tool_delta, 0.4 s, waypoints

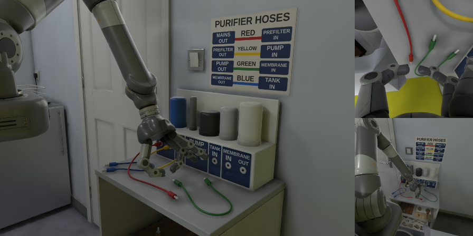R -25 330 764, 31 90 -29, 82 -9 57, 19, tips 0 -22 158, 30 125 157, 0 20 160, -30 125 157. Camera 394, 0 21 98, 100 0 0

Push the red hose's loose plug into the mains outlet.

R521491552498500496500t500501500i500499501m500500500r500500500
